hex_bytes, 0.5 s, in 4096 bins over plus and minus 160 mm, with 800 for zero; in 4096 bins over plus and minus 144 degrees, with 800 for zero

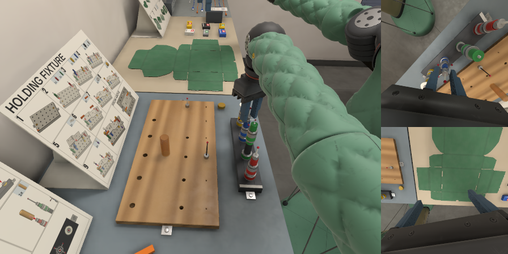R 53 243 985, 0 100 0, -22 0 98, 110. L 169 412 506, 0 100 0, -87 0 -49, 26. Base. Camera 516, 0 67 74, 100 -1 0

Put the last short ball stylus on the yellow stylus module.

8008008008008008000007C880E5EB8018017D8C2A800800800
